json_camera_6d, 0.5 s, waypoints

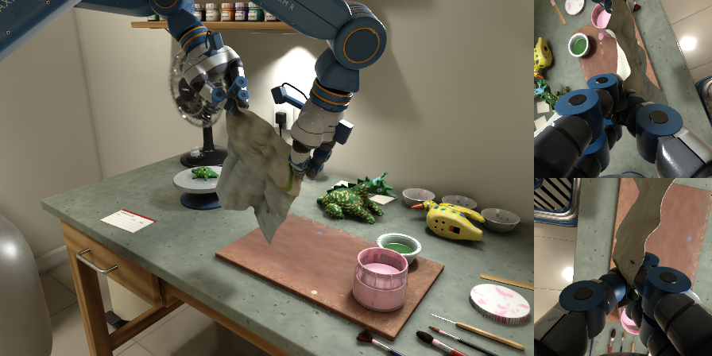R 59 -24 674, -26 76 60, 56 -39 74, 0, tips 0 -4 116, 17 8 120, -17 7 119. L -63 -139 759, 52 86 0, -78 47 -40, 0, tips 0 4 116, 17 -8 120, -17 -8 120. Camera 491, -1 -93 -37
{"right": {"position": [0.059, -0.024, 0.674], "rotation": [-0.790, -0.523, 0.320, 0.555, -0.388, 0.736], "gripper": 0.000, "thumb": [0.000, -0.004, 0.116], "index": [0.017, 0.008, 0.120], "middle": [-0.017, 0.007, 0.119]}, "left": {"position": [-0.063, -0.139, 0.759], "rotation": [0.341, -0.209, -0.916, -0.784, 0.474, -0.400], "gripper": 0.000, "thumb": [0.000, 0.004, 0.116], "index": [0.017, -0.008, 0.120], "middle": [-0.017, -0.008, 0.120]}}

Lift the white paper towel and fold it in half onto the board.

{"right": {"position": [0.071, -0.038, 0.668], "rotation": [-0.798, -0.306, 0.520, 0.603, -0.407, 0.686], "gripper": 0.000, "thumb": [0.000, 0.003, 0.111], "index": [0.015, 0.002, 0.117], "middle": [-0.015, 0.002, 0.117]}, "left": {"position": [-0.071, -0.108, 0.773], "rotation": [0.401, -0.418, -0.815, -0.687, 0.452, -0.569], "gripper": 0.000, "thumb": [0.000, -0.003, 0.111], "index": [0.015, -0.002, 0.117], "middle": [-0.015, -0.002, 0.117]}}
